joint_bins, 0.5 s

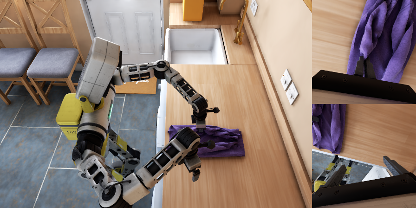R joints 125 48 -103 90 -68 101 -166, 457 -257 1152, 5 2 -100, 46 -89 0, 110. L joints 93 13 -99 67 90 -79 54, 558 51 947, 13 0 -99, -1 -100 0, 5. Torso joints 414. Base. Camera 387 -644 1998, -6 64 -77, 100 4 -4

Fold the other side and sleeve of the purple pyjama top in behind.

128 128 128 128 128 128 128 254 125 117 129 115 127 128 127 16 128 128 128 128
